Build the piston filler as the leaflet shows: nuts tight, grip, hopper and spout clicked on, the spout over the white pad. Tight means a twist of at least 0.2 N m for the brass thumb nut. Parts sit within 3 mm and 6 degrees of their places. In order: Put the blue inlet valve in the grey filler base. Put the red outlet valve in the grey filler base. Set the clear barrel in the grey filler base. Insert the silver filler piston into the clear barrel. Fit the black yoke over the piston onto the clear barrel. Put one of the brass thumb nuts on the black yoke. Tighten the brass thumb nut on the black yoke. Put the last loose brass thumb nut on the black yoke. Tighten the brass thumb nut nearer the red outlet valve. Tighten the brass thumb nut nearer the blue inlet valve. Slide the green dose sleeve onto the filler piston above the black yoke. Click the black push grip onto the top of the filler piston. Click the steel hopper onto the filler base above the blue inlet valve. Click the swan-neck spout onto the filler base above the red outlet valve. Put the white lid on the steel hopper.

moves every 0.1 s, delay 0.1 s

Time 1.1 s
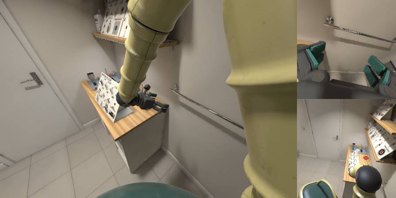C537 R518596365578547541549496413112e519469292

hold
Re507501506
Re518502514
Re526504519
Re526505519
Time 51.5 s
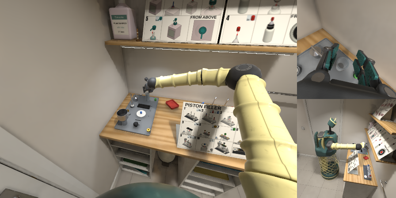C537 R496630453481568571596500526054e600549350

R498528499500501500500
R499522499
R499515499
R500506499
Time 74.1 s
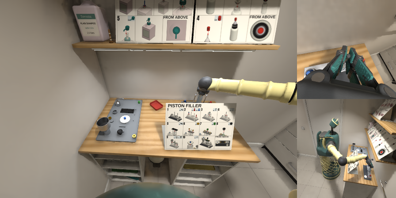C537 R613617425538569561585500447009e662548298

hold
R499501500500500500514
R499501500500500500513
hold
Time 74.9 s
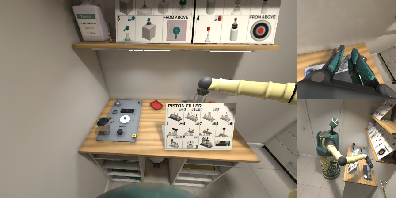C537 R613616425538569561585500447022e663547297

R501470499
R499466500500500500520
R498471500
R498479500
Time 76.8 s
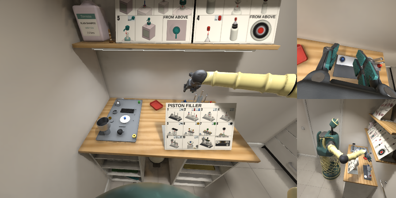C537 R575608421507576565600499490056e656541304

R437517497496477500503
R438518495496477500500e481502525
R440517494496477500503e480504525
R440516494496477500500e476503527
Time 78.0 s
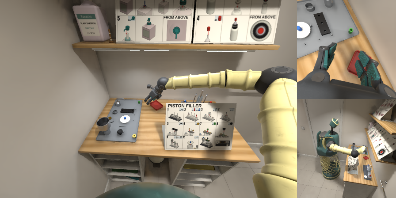C537 R496631415461587531561500579066e617548341

R439519494498478497500
R439519495498478497497
R440518496499478497500
R446516496499480497500
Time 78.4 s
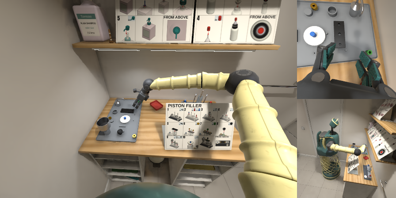C537 R470639413458590514532500595068e595557353

R455514496500483497500
R469512497500488498500
R481510498500493499500
R491505499
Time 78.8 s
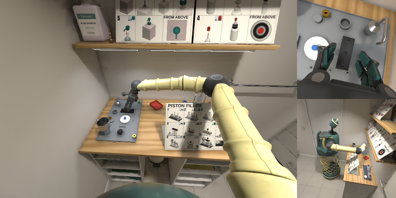C537 R453645411460592503510501600068e580564358

R496503499501499501500
hold
R500501500500500500500
hold
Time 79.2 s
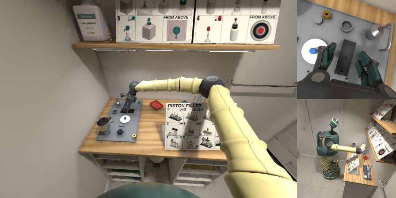C537 R451646411459591503507500600068e579565358

hold
R502507501
R504514502
R503515502
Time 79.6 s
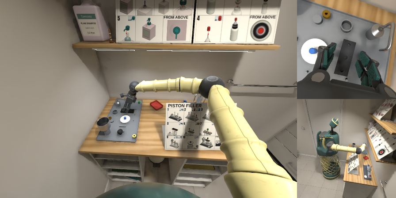C537 R452648411459591503508500600068e580567358

R501510500
R500505499
hold
R499500500
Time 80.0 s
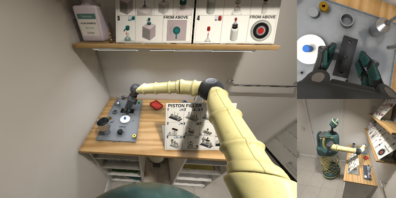C537 R452652412459591503508500600068e580568358

R499500499500500500485
R499500499
hold
hold
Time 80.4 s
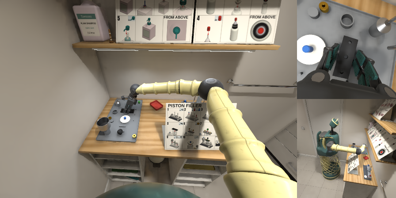C537 R452652411459591503508500600053e579568358

R500500500500500500482
hold
hold
hold
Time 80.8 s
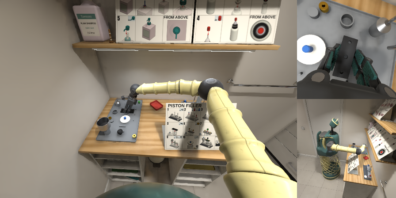C537 R452652411459591503508500600045e580568358

R500495500
R500488500
R500482500
R500482500
R500487500
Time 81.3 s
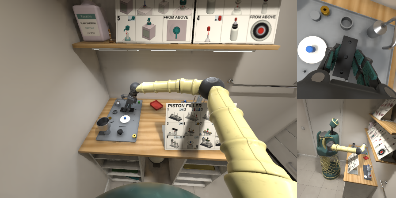C537 R452647411459591503508500600045e580565358

R500494500
hold
hold
hold
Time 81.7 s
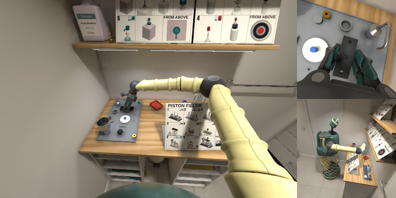C537 R452645411459591503508500600045e580564358

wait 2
R501500500
hold
R500500500
hold
R501499500
R510494501
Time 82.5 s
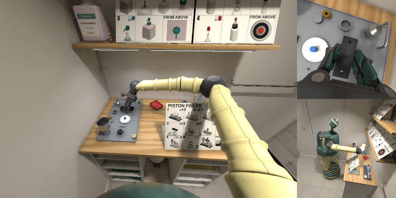C537 R452645412459591503508500600045e581564358

R522489502
R536486503500501501500
R547484504500501502500
R554482506500500502500
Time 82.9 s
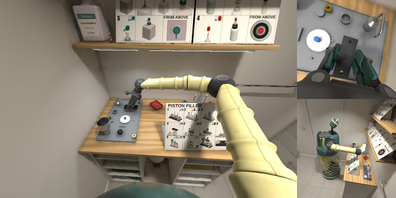C537 R464641413459591504509500600045e589562356

R558482505500499502500
R559483504
R559484504499500502500
R558483504499500502500
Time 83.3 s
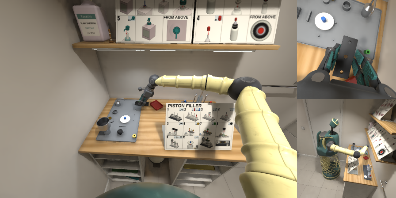C537 R492632415455589504508500600045e615561345

R558481504
R560479504500500501500
R560479503500500502500
R560480504500500502500
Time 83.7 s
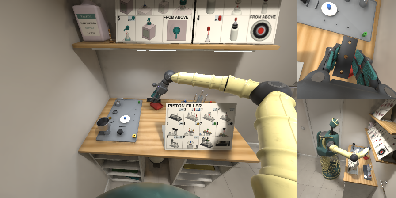C537 R518624417453588504509500600045e633561334

R560481505500500502500
R559481505
R559480505499500501500
R560480505500500501500
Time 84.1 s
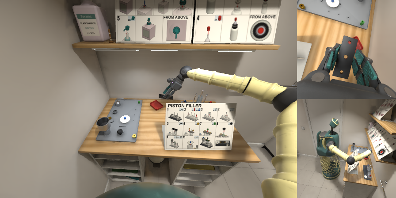C537 R544616419451587505509500600045e647561322

R561481505500500501500
R559481506500500501500
R557480507500499501500e515504483
R558481507500500501500
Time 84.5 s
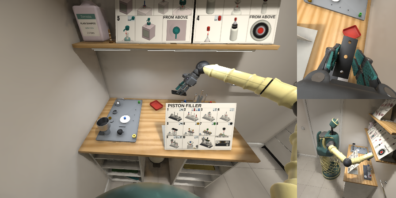C537 R569607421449586505508500600045e655562312

R559483505
R560484504500500498500
R559487503499500496500
R555492503499500494500
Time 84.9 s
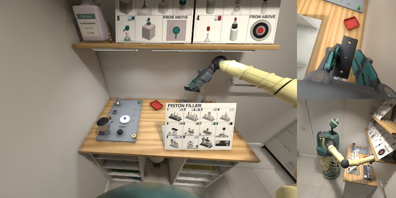C537 R596601423450586504509500600045e660561306

R550497503499500492500
R535501501500500492500
R519503501500500494500
R508503501
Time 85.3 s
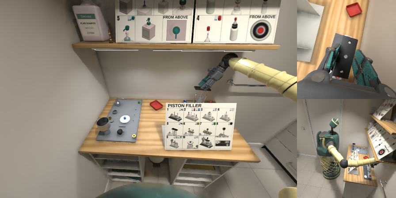C537 R612601424458591504509500600045e661559304

R503501501500500498500
hold
hold
hold
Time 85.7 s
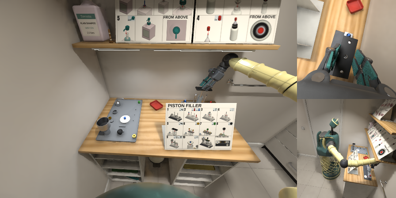C537 R613602424459591504509500600045e661559304

hold
hold
R499499499
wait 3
R498501500
R498503500499500500500
R498502500
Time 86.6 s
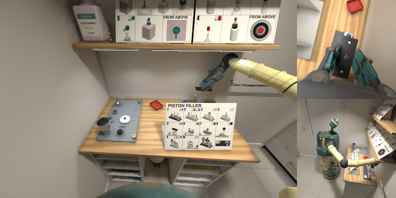C537 R613602424459591503509500600045e661559304

hold
hold
hold
R500499500
R501500500501499500500
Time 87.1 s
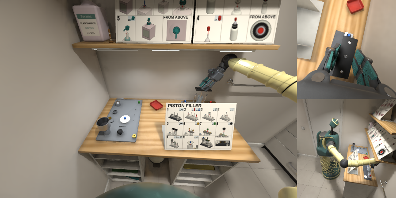C537 R613603424459591503509501600045e661559305

R500502500
R500505499
R499511500
R499516500
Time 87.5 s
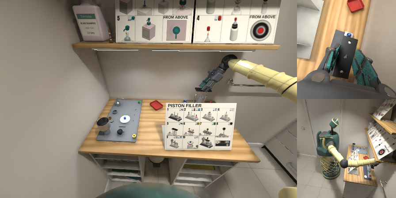C537 R613605424459591504508500600045e661560304

R499518499
R500515499
R500508499
hold
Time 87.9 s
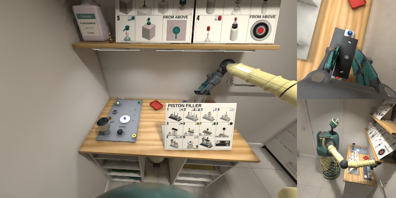C537 R613612424459591503508500600045e661563304

hold
hold
R498501500
R498504500500501500500
R499506500
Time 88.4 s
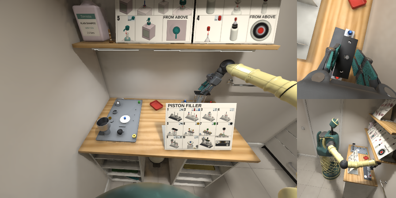C537 R613612424459591504508500600045e662563304

R499507500
R499511500
R499513500
R499511500
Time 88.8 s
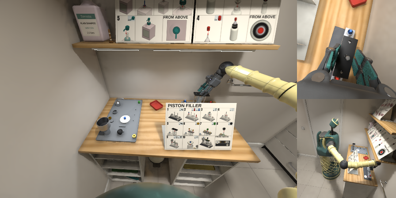C537 R613617424459591504509500600045e662565304

R498509500500500500500
hold
hold
R498501499500500500514
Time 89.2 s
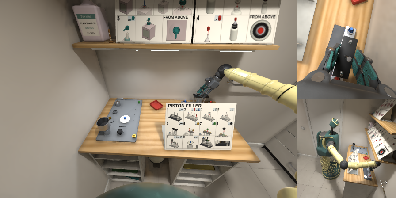C537 R613620424459591504509500600045e662565304

R498501499500500500512
R499501500
hold
R499497500
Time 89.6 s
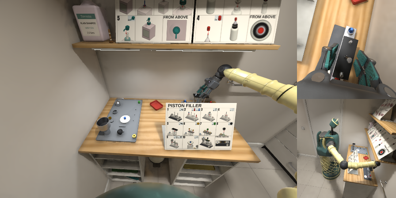C537 R613620424459591504509500600057e662565304

R501488499
R500479499
R494477498500502499500
R484482498500503498500
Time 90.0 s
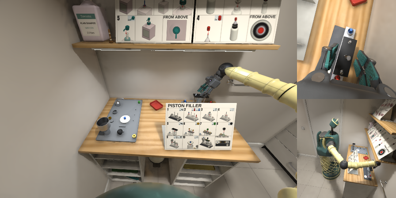C537 R613615424459591504509500600057e662563304

R471489495499506496500e498495502
R459494491499510495503
R449498485499514494500
R443501480498516493494
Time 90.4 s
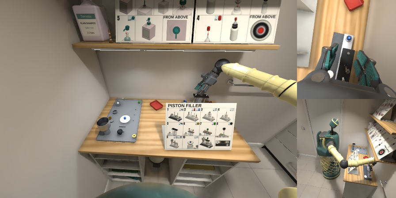C537 R602611422465593507518500598059e661561304

R440505478497516493500
R440508479497516494496
R441510478497517494500
R442511476496517494500e481487520
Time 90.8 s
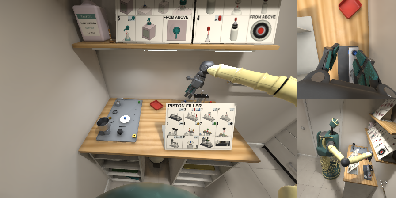C537 R574613412478597511544500590052e656553309

R441512476496517495500e476489525
R439513477496517495496e471489529
R440513476495517495500
R440513474495517496500
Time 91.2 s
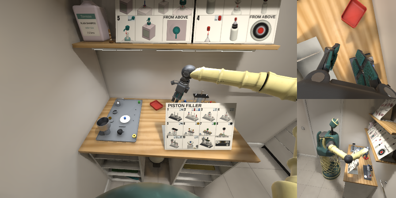C537 R548619401490599510566500575048e644547321

R442512472496517496500
R444512470496516497500
R446512470496516498500
R447514470496517498503e461496526
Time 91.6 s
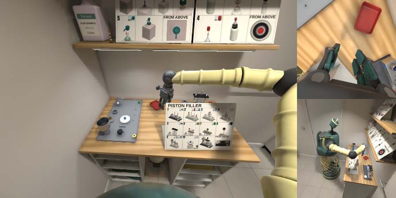C537 R524625389497600505583500556048e627541333

R448516467496517498500
R449518464497517499500
R451518461498517500495
R453519459498516500500
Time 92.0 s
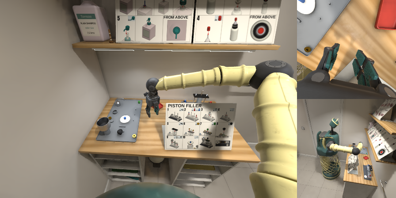C537 R501632374501600501594499533051e609540343

R456519458499516501500
R459520459500516501500e463503515
R463520460500514501500e464505514
R469520464500512501500e467505512
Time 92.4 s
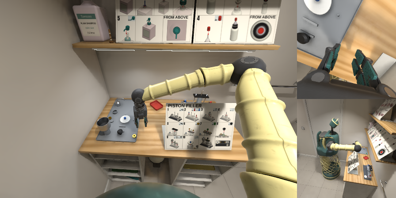C537 R485639359501600500599499513046e597539348

R480516476500509500500e477504508
R489511487500505500500
R495507494500502501500
R498504497
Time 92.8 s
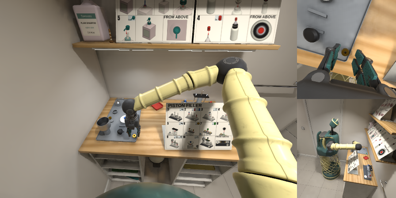C537 R475647347501600500600499499046e585541352

R499502499
hold
hold
hold
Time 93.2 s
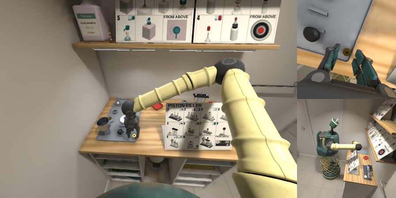C537 R474647347500600500600500498046e584542352

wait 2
R500500500
R501500501
hold
R500500500
hold
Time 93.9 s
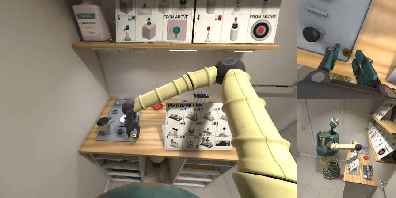C537 R475647347500600500600500498046e585542352

R499501499
R500506499
R500512499
R500513499
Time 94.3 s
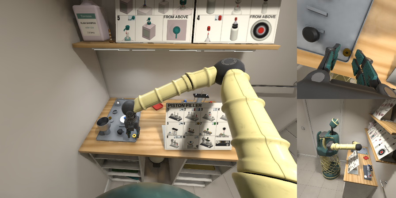C537 R475649347500600500600500498046e584543353

R500509500
R500504500
R500501500
hold
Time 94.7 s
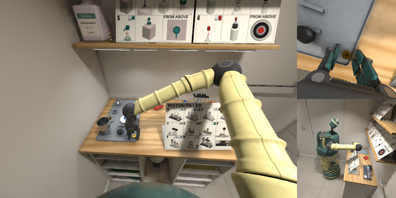C537 R475653347500600500600500498046e584544353

R500500500500500500485
hold
hold
hold
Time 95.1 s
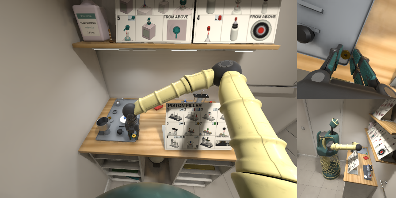C537 R475653347500600500600500498031e584544353

R499500500500500500482
hold
hold
hold
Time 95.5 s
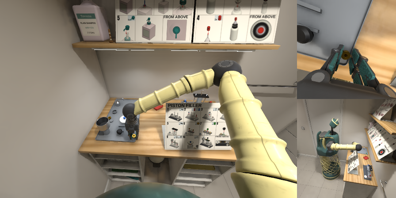C537 R475653347500600500600500497027e583544353

R499500500500498500500
hold
hold
hold
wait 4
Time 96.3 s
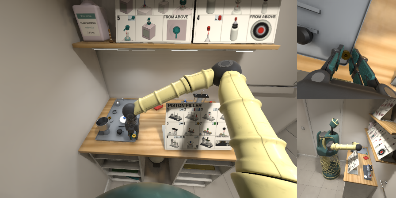C537 R475653347500600500600500495026e583544353

hold
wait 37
R499495500
R499488500
R499482500
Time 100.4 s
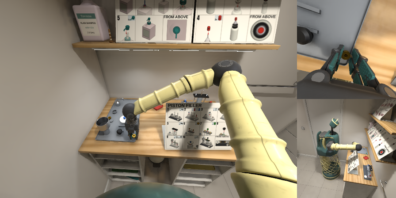C537 R475652347500600500600500496026e584543353

R499481500
R500486499
R500493499
hold
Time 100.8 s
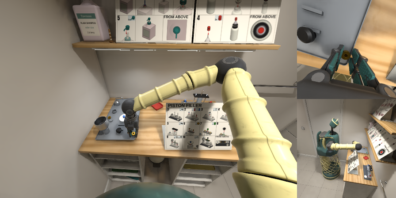C537 R475646347500600500600500496026e585540352

hold
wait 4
R501497501500497500500
R506492506500492500500
R513485513499486500500
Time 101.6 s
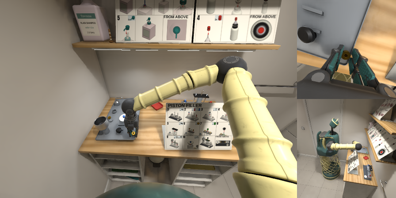C537 R475645347500600499600500497026e587540351

R523481523498477500500e529502492
R532479532497469499500e535507491
R539479537496464498500
R542480539497463498500
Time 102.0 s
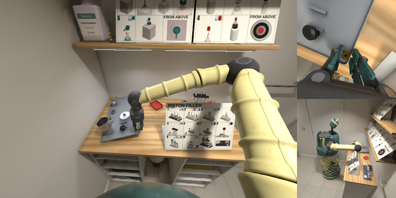C537 R486637359501600496595500532022e601541347

R544483540498463498500
R547485540499462498500
R549486537499462498500
R551486535500462499500e532506484
